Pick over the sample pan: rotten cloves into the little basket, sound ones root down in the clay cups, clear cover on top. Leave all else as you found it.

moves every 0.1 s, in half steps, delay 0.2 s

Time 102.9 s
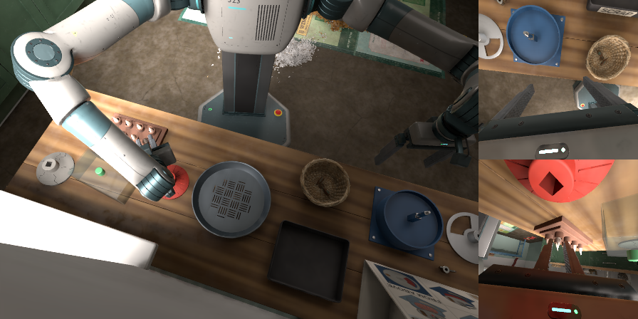C566 R432699351465561571410500456027e403616353 L620678325500600500400500504128e668645386

R450450450459516484500
R439462442459516484500
R433472441458516486500
R432476439458514486500
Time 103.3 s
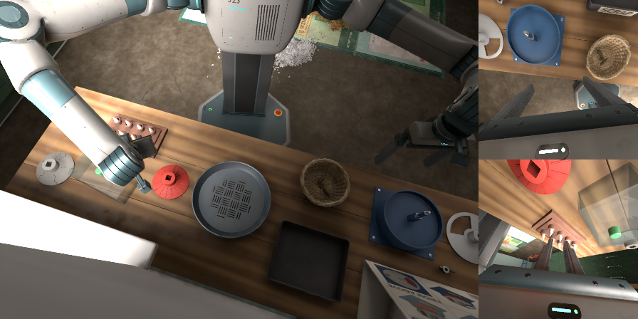C566 R426690345477578559407500464027e392606364 L620678325500600500400500504128e668646386

R432478439458514489500
R432480439458514489500e438514566
R432484439458516489500e440524565
R437496443458516489500
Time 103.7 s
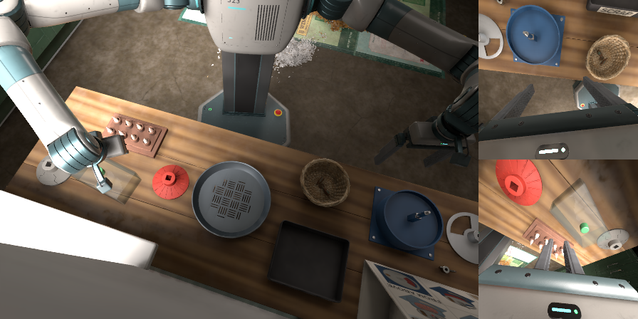C566 R415686334488591540404500472027e380604376 L620678325500600500400500504128e668646386

R445510450457516492500
R460524465458514493500
R475532479459514495500
R488528491468510495500
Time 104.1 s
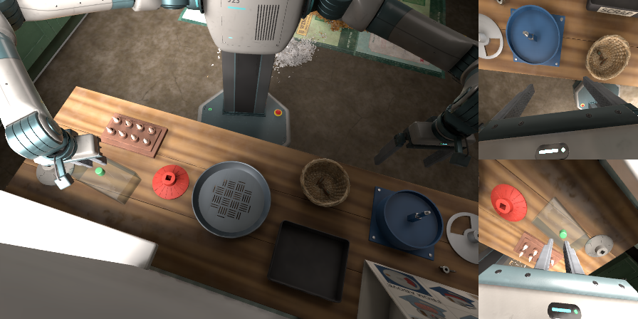C566 R405686325497598518402500481027e370608387 L620678325500600500400500504128e668646386

R496520497477508496500
R500510500487504498500
hold
R501500502497500499500
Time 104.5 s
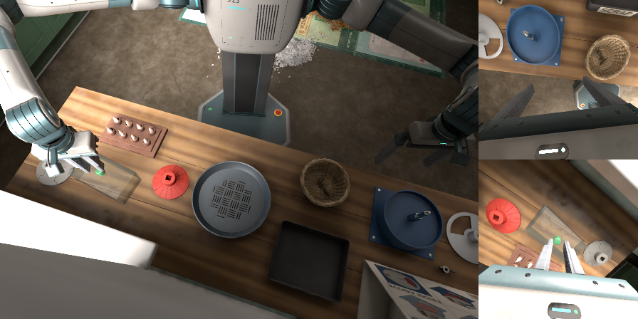C566 R403690323500600501401500487027e363612396 L620678325500600500400500504128e668646386

hold
hold
R504502503500500500515
R506506503
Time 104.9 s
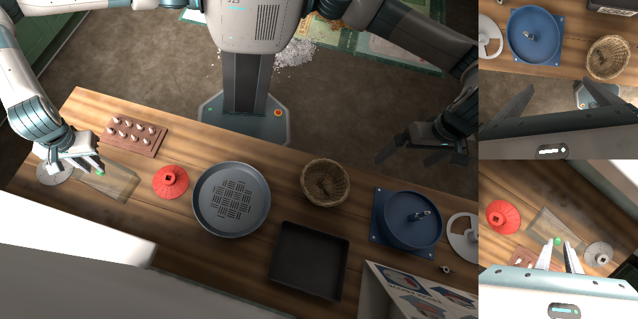C566 R403691323500600499401500487027e362613398 L620678325500600500400500504128e668646386

R506514503
R505522502
R504528503
R502528504
